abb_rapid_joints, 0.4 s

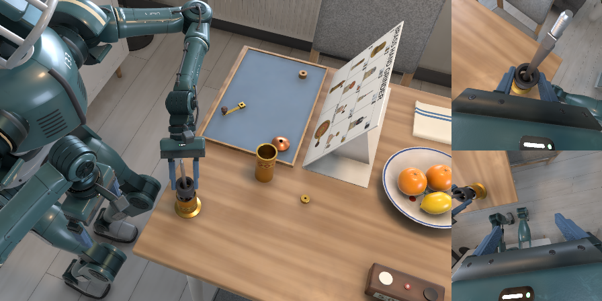R joints 107 60 -78 123 -68 107 -112, 340 -230 1020, 0 0 -100, 0 -100 0, 110. L joints 79 40 -92 119 66 -42 17, 424 -13 861, 27 -65 -71, -93 -37 0, 46. Torso joints 305. Base. Camera 727 -552 1843, -20 56 -81, 94 33 0
T_ROB_R: MoveAbsJ [107.0,59.6,-78.4,123.1,-67.7,106.7,-112.3], vmax, fine, tool0;
T_ROB_R: g_MoveTo 110.0;
T_ROB_L: MoveAbsJ [79.2,40.1,-92.2,119.1,66.1,-42.4,17.0], vmax, fine, tool0;
T_ROB_L: g_MoveTo 45.8;
Set_torso [304.9];
Set_base [0.0,0.0,0.0];

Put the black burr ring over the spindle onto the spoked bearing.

T_ROB_L: MoveAbsJ [76.9,39.3,-93.1,117.4,64.4,-40.9,16.5], vmax, fine, tool0;
T_ROB_L: g_MoveTo 35.0;
Set_base [-0.1,0.2,0.0];
